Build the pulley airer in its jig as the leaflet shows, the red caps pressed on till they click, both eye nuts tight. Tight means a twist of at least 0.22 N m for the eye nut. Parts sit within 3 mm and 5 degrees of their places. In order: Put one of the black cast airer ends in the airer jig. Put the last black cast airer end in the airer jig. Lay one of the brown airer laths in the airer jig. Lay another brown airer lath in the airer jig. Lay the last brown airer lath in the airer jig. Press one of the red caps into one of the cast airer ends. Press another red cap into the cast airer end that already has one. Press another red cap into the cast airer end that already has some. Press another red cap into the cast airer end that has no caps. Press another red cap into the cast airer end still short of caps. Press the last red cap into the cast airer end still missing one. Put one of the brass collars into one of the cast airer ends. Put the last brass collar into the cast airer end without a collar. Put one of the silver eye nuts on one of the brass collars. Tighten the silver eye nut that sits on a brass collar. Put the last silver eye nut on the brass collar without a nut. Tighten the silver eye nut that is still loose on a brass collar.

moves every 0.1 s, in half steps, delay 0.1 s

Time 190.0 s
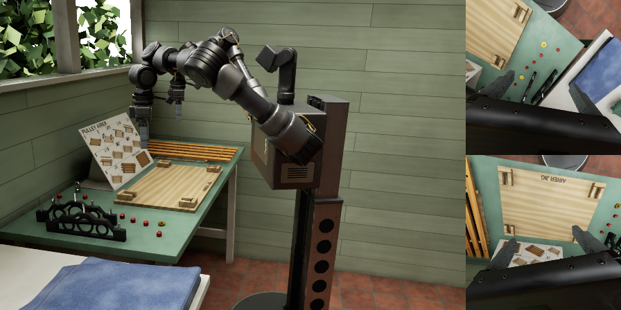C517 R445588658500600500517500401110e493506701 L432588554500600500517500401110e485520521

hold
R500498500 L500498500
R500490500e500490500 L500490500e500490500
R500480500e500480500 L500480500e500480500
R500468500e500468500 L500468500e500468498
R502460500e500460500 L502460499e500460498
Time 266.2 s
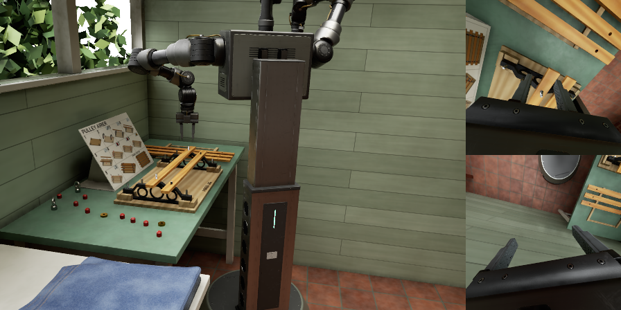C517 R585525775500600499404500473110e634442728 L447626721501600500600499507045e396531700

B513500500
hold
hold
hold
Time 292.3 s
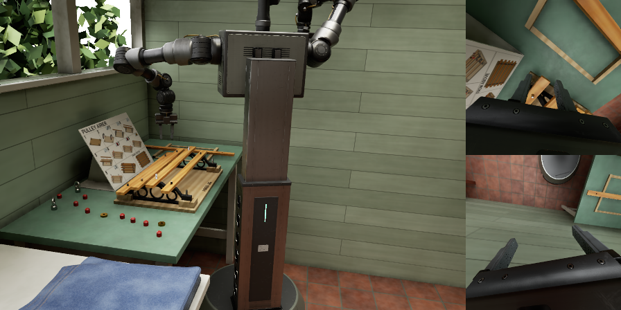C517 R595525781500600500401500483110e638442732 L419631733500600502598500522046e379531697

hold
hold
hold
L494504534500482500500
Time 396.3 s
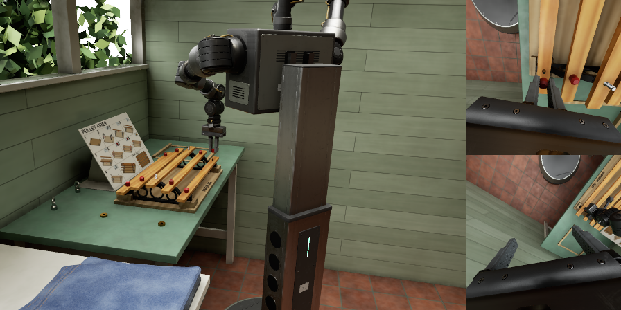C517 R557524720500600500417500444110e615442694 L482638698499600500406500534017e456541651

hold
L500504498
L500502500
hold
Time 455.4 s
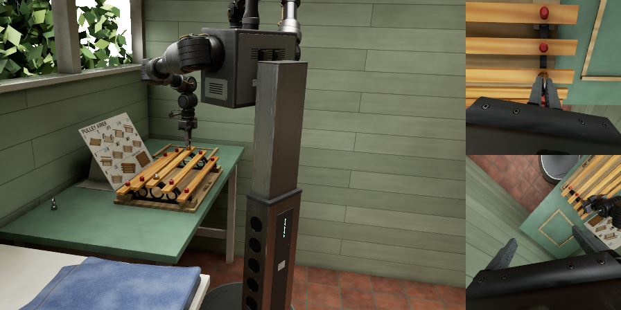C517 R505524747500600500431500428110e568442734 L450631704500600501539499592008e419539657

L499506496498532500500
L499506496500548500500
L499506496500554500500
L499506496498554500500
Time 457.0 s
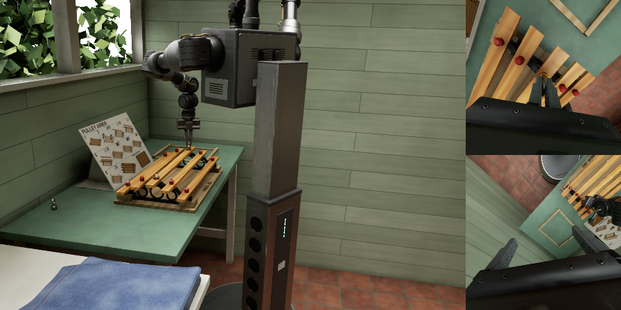C517 R505525747500600500431500428110e568442734 L451631704500600501598500518008e420532660

hold
hold
hold
hold
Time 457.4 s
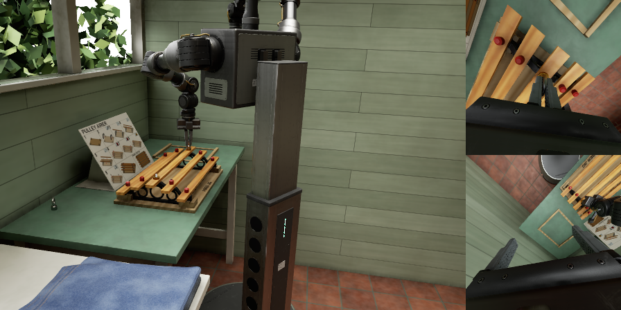C517 R505524747500600500431500428110e568442734 L451631704500600501598500522008e420532660

L499500498500510500500
L499500498500520500500
L499500498500520500500
hold
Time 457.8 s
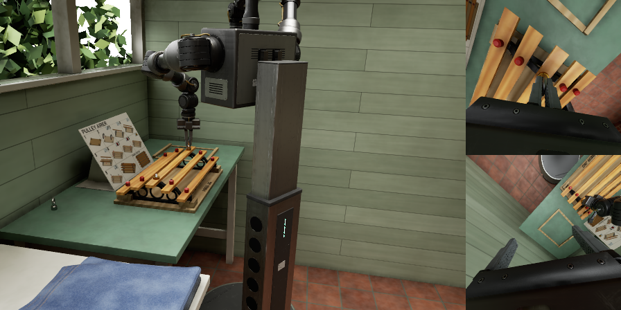C517 R505524747500600500431500428110e568442734 L451631704500600501599500515008e420532660

hold
hold
L498500500500504500528
hold
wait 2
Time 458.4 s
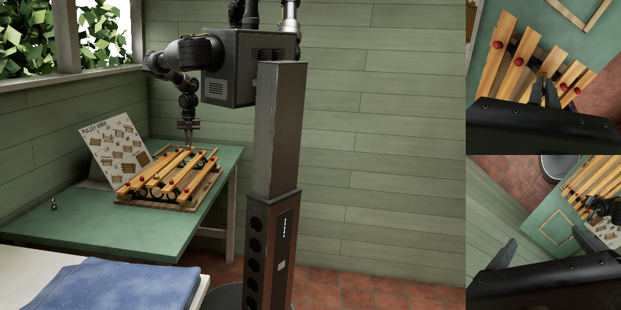C517 R505524747500600500431500428110e568442734 L451631704500600501599500513012e420532660

hold
hold
hold
L500500498
hold
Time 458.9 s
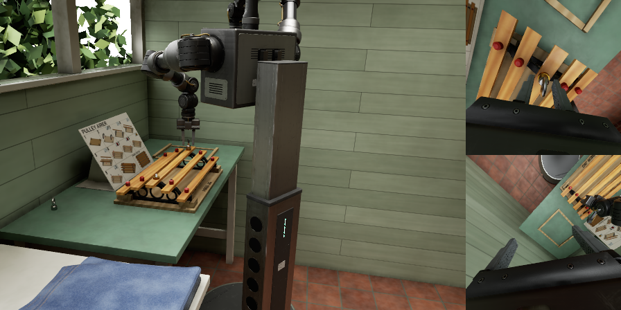C517 R505524747500600500431500428110e568442734 L451631704500600501599500512037e420532660

hold
hold
L500472500
L498446500
L495432495
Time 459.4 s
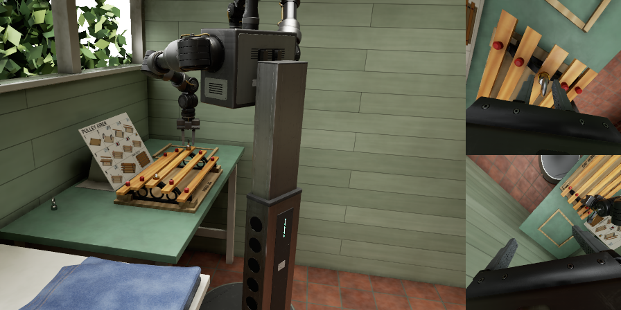C517 R505524747500600500431500428110e568442734 L451630704500600501599500512037e420531660

L488444483
L469458456
L445468427500500500504
L425484402
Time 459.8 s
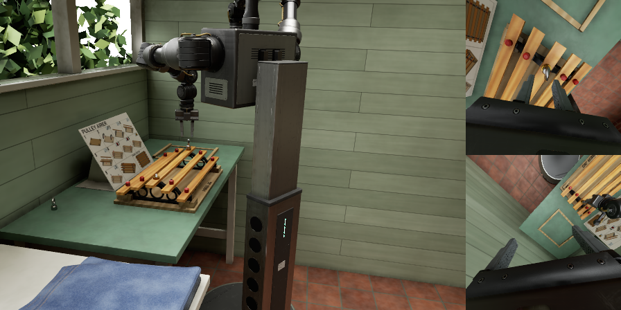C517 R505524747500600500431500428110e568442734 L448619701500600501599500512037e414523657

L413494389
L411504380e407490398
L414508379
L414512379498498500500
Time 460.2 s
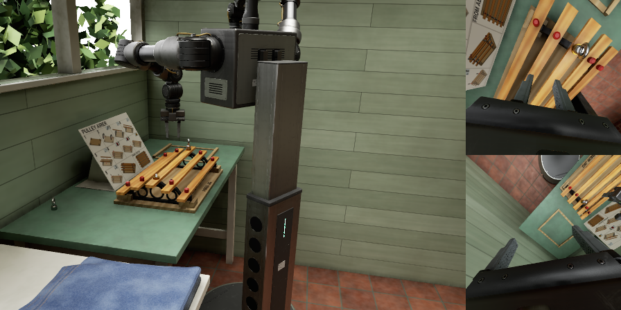C517 R505524747500600500431500428110e568442734 L433617681500600501599500512041e396521640

L413514383
L409520382
L408522384e448504364
L410522384e458498365
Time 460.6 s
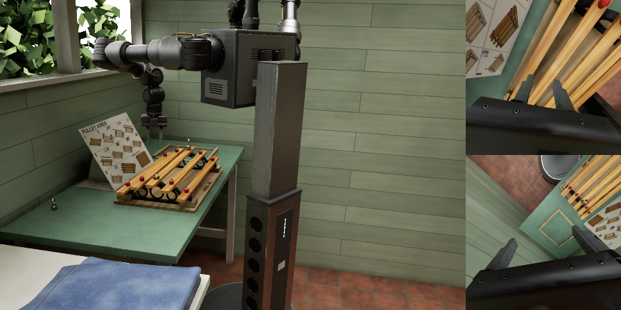C517 R505524747500600500431500428110e568442734 L416619658500600501599500513041e382521617

L411518389
L411520389
L408522392500498500500
L407524390
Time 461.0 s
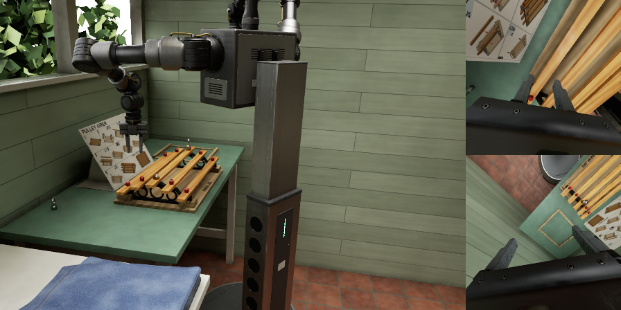C517 R505524747500600500431500428110e568442734 L398623637500600501599500513041e375521591

L406524387e506498380
L405522389500498500500
L400522394e517510401
L399526396e518516414
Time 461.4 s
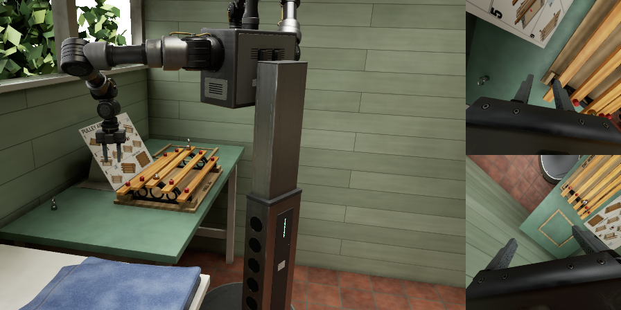C517 R505524747500600500431500428110e568442734 L380628616501600501599499514041e376521567

L396530399500496502500e518516432
L393536407500494502500e511514463
L389542414500494502500
L388554428500494500500
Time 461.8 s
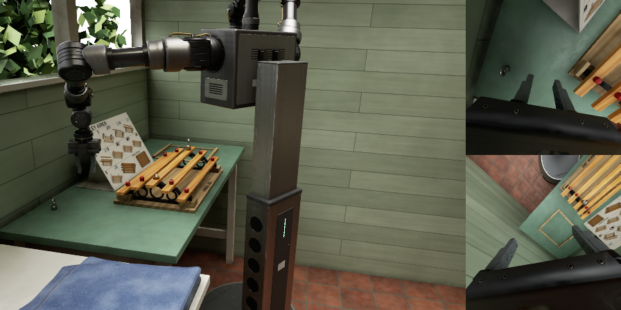C517 R505524747500600500431500428110e568442734 L361634597501600501599499516041e379524554

L385560438500492500500
L401556456500492502500
L424546472500492502500
L460532486
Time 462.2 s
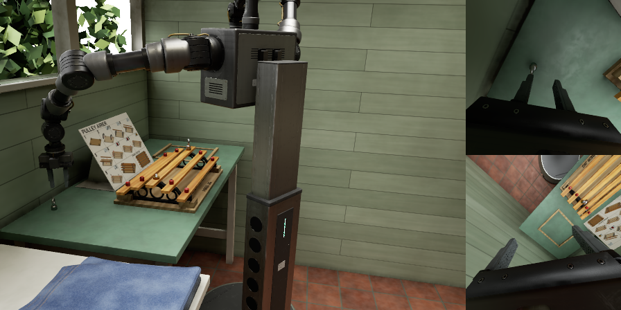C517 R505524747500600500431500428110e568442734 L340644584501600501598499521041e378532560

L484520496
L500512500
L503508503
L501506502
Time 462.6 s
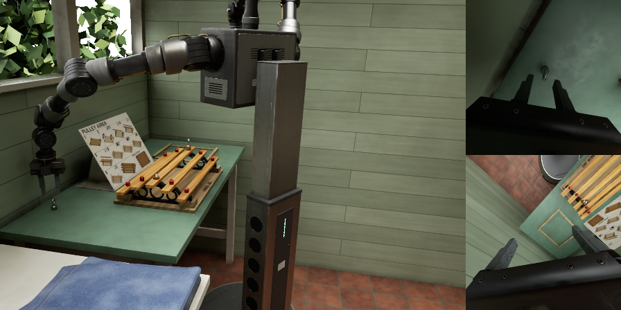C517 R505524747500600500431500428110e568442734 L334649582501600501597499523041e378537566

hold
hold
hold
hold
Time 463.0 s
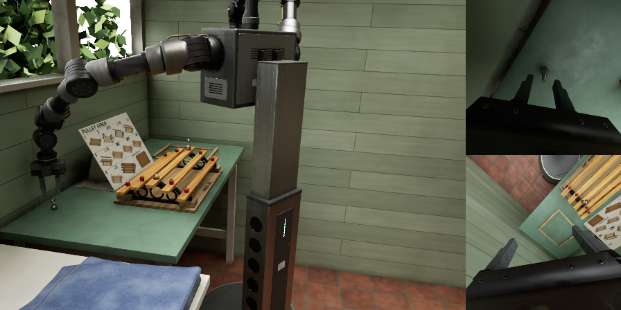C517 R505524747500600500431500428110e568442734 L334650582501600501597499523041e378538566

L504512501498496501500
L503526503498492501500
L503538503
L501540502500496500500
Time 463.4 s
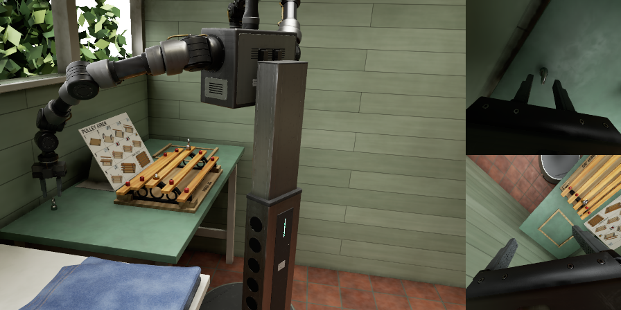C517 R505524747500600500431500428110e568442734 L335653583500600500597500526041e379540567

L500540502
L500536502
L500522502
hold
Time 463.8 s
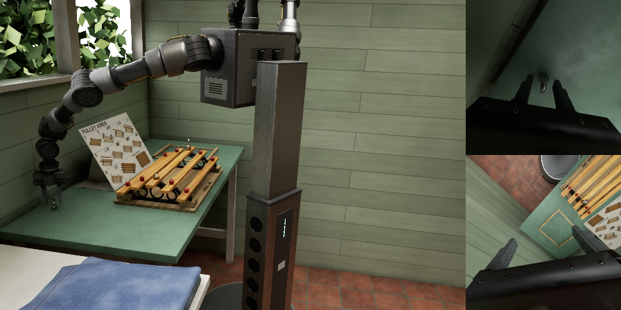C517 R505524747500600500431500428110e568442734 L335660583500600500596500527041e380547572

hold
L502498500500500500460
hold
L500500498
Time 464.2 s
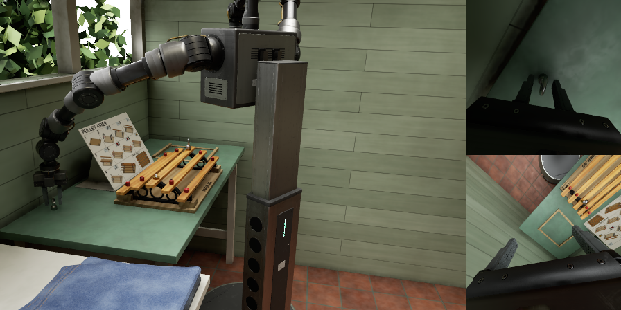C517 R505524747500600500431500428110e568442734 L335661583500600500596500527030e381548572

hold
hold
L500500500
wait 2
L505482503500496500500
L514464510500492500500
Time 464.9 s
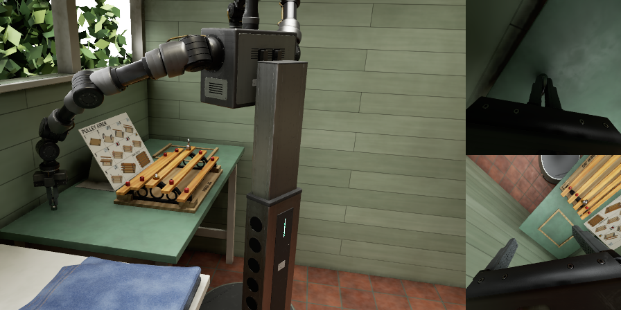C517 R505524747500600500431500428110e568442734 L335661583500600500596500527008e381548572

L539440528500480500500
L569426545500468500500
L591414559500462500500
L601416561500464500500
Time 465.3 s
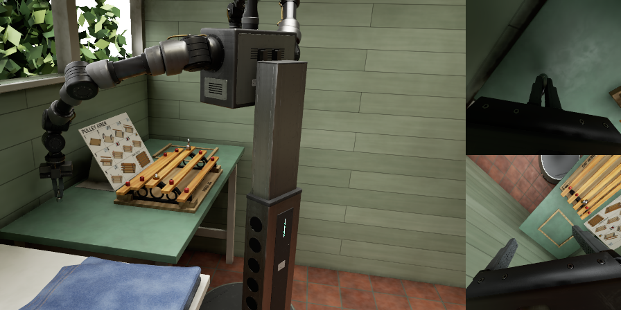C517 R505524747500600500431500428110e568442734 L341651588500600499592501538008e379538563

L590428554500474498500
L570450541500482498500
L540472524
hold
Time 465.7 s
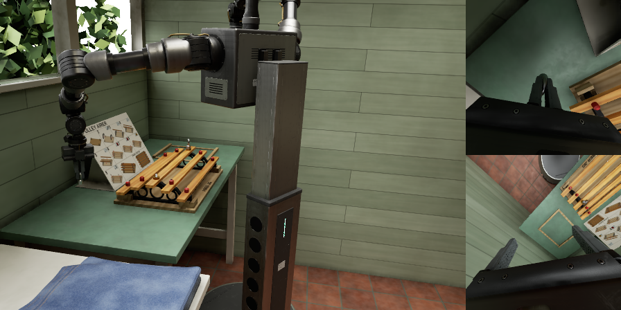C517 R505524747500600500431500428110e568442734 L358637598499600500584501555008e379530555

hold
hold
hold
B496500502
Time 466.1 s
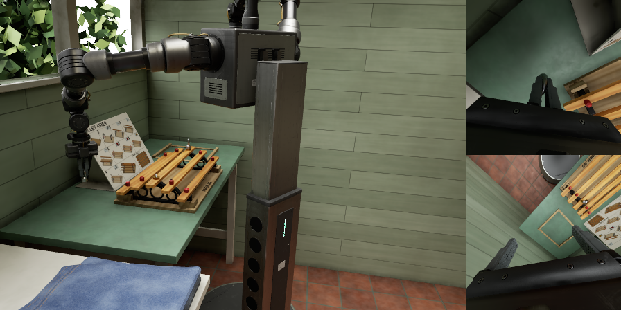C517 R505524747500600500431500428110e568442734 L360636599500600500583500556008e379529555

B484500508
B468500514
B455500516
B447500518
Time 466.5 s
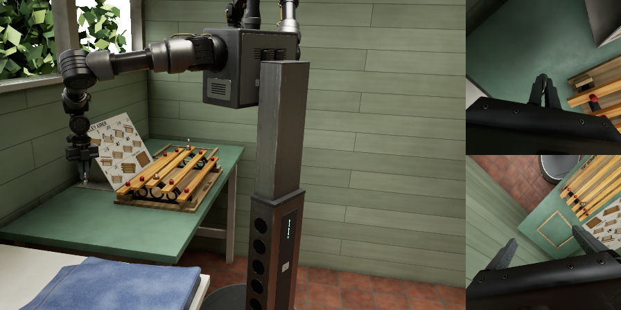C517 R503525744500600499433500425110e568442731 L364637590501600499581500559008e386529545

B449500519
B457500516
B470501511
B487501504
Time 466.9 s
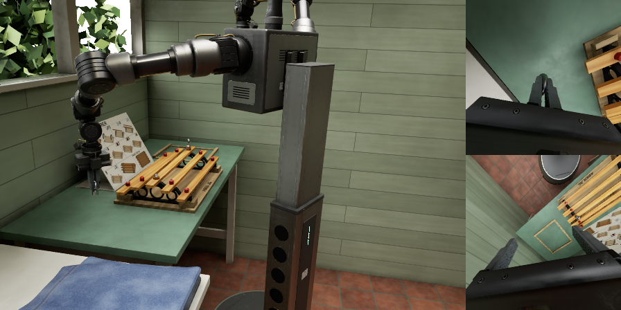C517 R514523724499600501438500422110e576442720 L384636564499600500577500564008e406529523

hold
hold
hold
hold
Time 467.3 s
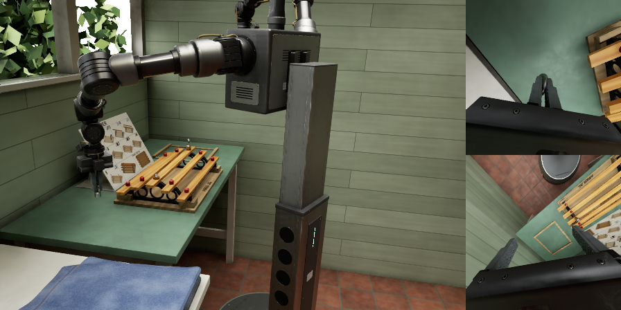C517 R514525725500600500438500421110e579442718 L385637563500600499577500564008e409529521

hold
hold
hold
hold
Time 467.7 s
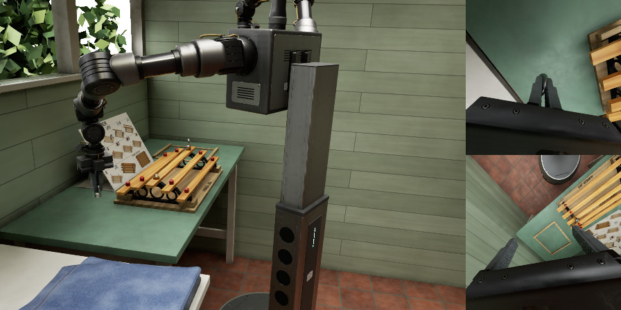C517 R515524724500600500439500421110e578442718 L386636561500600500577500564008e409529520

hold
hold
L506496499 B500500500
L518490512
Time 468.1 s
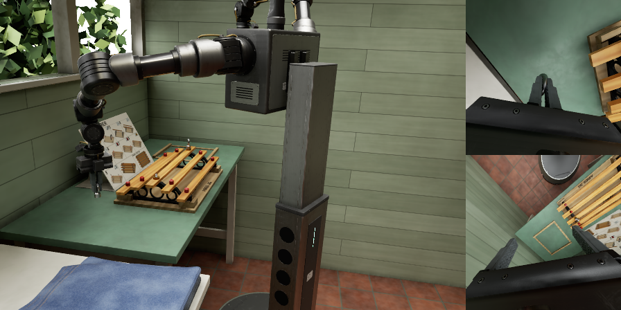C517 R514525725500600500439500421110e578442718 L385636562500600500577500564008e409529520

L536484531
L561472556
L581462573
L592456579
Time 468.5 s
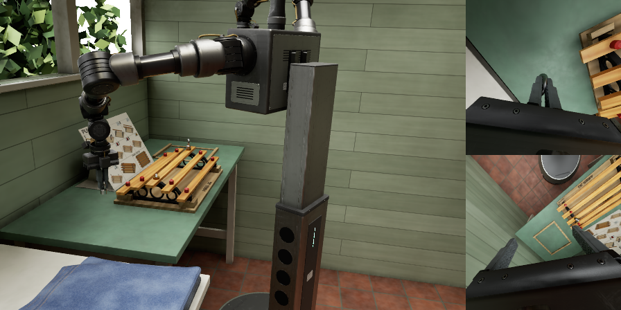C517 R514524724500600500439500421110e578442718 L392634567500600500577500564008e409528521

L596458580
L599462583e478494567
L600466581e477494581
L599470577e480498594
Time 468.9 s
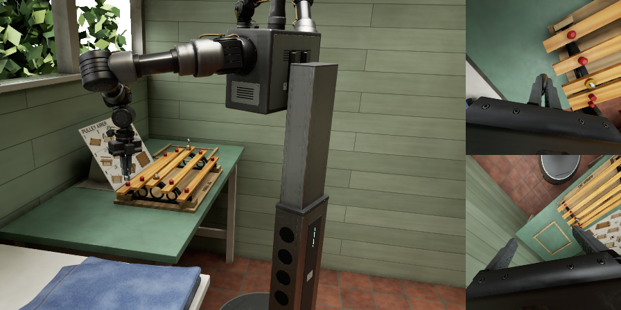C517 R514524724500600500439500421110e578442718 L410626582499600500577501564008e406528529

L596472570e483498597
L585480559e487490598
L564490542e491486580
L538500523
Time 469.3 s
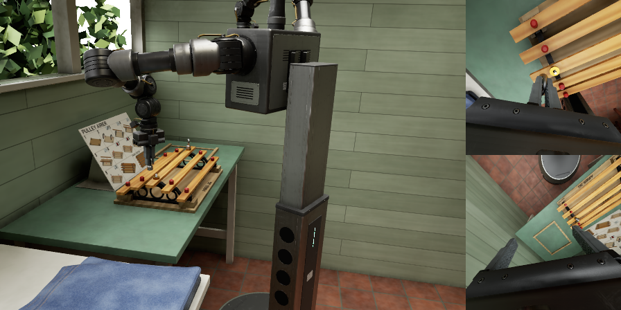C517 R514524724500600500439500421110e578442718 L428620596500600500577501564008e402527547

L515506508
L502508500
L498508500
L498504500
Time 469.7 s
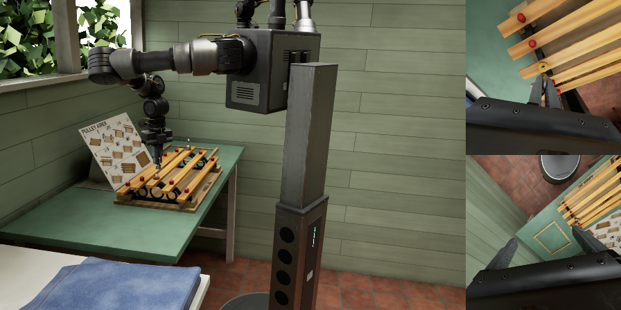C517 R514524724500600500439500421110e578442718 L433621599500600499577500564008e402526554

L500502500
hold
hold
hold
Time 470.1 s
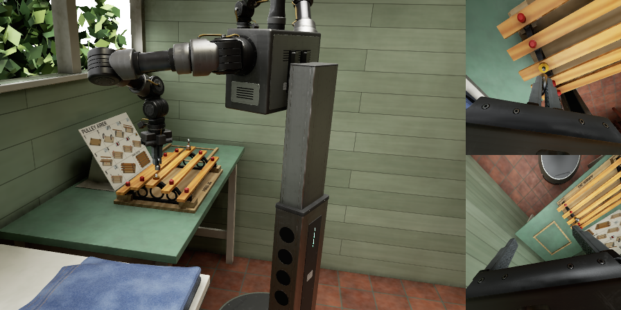C517 R514524724500600500439500421110e578442718 L432622599500600500577500564008e402527554

hold
hold
hold
hold
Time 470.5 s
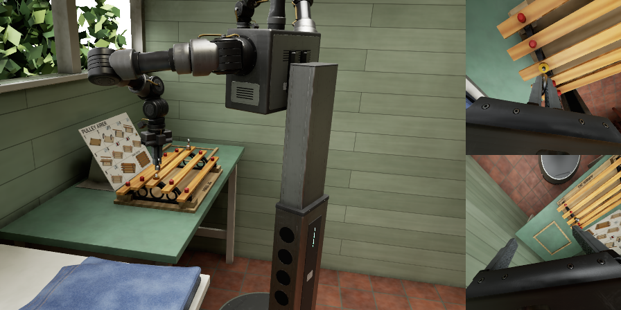C517 R514524724500600500439500421110e578442718 L432622599500600500577500564008e402527554

L492510506
L487520513
L487526511
L495526505
L500522500
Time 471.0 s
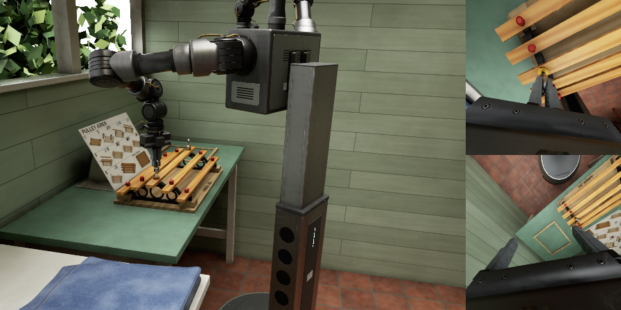C517 R514524724500600500439500421110e578442718 L431625601500600499577500564008e402529555

L502518499
L500510498
L500506498
hold
